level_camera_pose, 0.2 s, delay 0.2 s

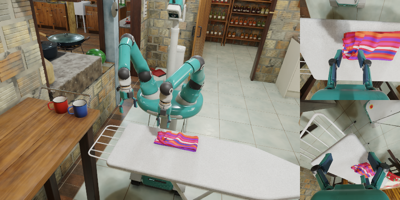R -97 751 1176, 14 98 -16, 76 0 65, 96. L 112 764 1057, 0 100 1, 97 0 -25, 45. Camera 1737, 2 50 87, 100 -5 0
R476688544514598484576500565096 L528691514500600501597500475045

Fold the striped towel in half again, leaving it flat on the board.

L524699520500600501597500475028
